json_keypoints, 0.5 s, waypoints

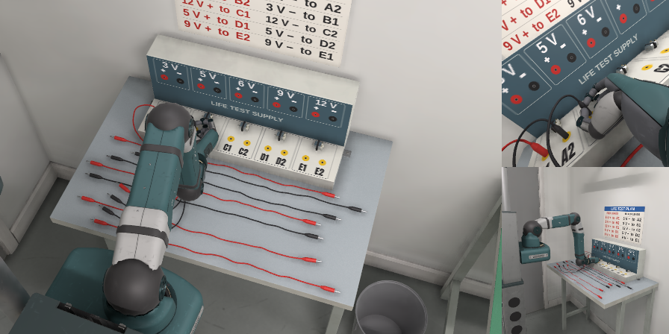R 671 174 64, 62 75 -22, 77 -64 -1, 0, tips 16 36 106, 20 56 107, 6 45 62. Base. Camera -316 -374 1517, 52 20 -83, 36 -93 0
{"arm": {"points": [596.2, 83.6, 90.0, 663.2, 180.1, 63.7, 678.6, 167.3, 63.6], "thumb": [16.2, 35.7, 105.9], "index": [20.1, 55.5, 107.4], "middle": [6.3, 45.4, 62.3]}, "base": [0.0, 0.0, 0.000]}

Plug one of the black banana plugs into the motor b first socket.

{"arm": {"points": [597.9, 84.6, 106.6, 663.6, 182.1, 79.7, 682.0, 166.7, 79.6], "thumb": [17.2, 31.9, 106.3], "index": [18.8, 55.2, 107.4], "middle": [6.3, 43.4, 74.3]}, "base": [0.0, 0.0, 0.001]}
